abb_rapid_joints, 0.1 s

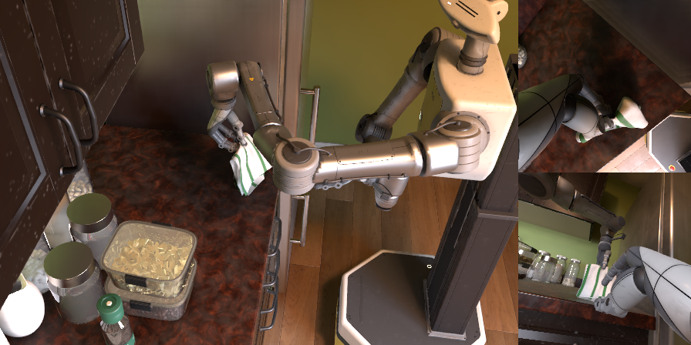R joints 23 10 -88 109 -77 -92 100, 412 104 962, 86 27 -43, 49 -22 85, 15, tips 15 29 134, 16 73 136, 7 47 80, -11 43 71. L joints 82 38 -63 89 89 -98 59, 639 76 1047, -61 8 -79, -78 12 61, 0, tips 17 -41 134, 26 -53 135, 6 -53 136, -11 -51 132. Torso joints 732. Camera 415 1296 2099, 10 -72 -69, -99 -14 1
T_ROB_R: MoveAbsJ [23.4,9.6,-87.7,109.3,-77.3,-91.8,100.1], vmax, fine, tool0;
T_ROB_R: g_MoveTo 15.0;
T_ROB_R: Set_thumb [15.0,28.8,134.4];
T_ROB_R: Set_index [16.4,73.2,135.6];
T_ROB_R: Set_middle [6.8,46.8,80.2];
T_ROB_R: Set_ring [-10.8,43.4,71.0];
T_ROB_L: MoveAbsJ [81.7,38.0,-63.2,89.3,89.1,-97.7,58.7], vmax, fine, tool0;
T_ROB_L: g_MoveTo 0.0;
T_ROB_L: Set_thumb [17.0,-40.9,134.0];
T_ROB_L: Set_index [26.1,-53.0,135.4];
T_ROB_L: Set_middle [5.8,-52.8,135.6];
T_ROB_L: Set_ring [-11.1,-51.1,131.6];
Set_torso [732.2];

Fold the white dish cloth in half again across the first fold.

T_ROB_R: g_MoveTo 15.3;
T_ROB_R: Set_thumb [15.3,28.8,134.5];
T_ROB_R: Set_index [16.3,72.8,135.6];
T_ROB_R: Set_middle [6.7,46.5,80.3];
T_ROB_R: Set_ring [-10.9,43.4,71.1];
T_ROB_L: MoveAbsJ [81.7,35.1,-64.2,83.2,87.4,-96.5,55.3], vmax, fine, tool0;
T_ROB_L: Set_thumb [22.9,-84.4,109.3];
T_ROB_L: Set_index [17.0,-27.2,121.4];
T_ROB_L: Set_middle [5.2,-37.8,126.9];
T_ROB_L: Set_ring [-11.1,-51.9,131.4];
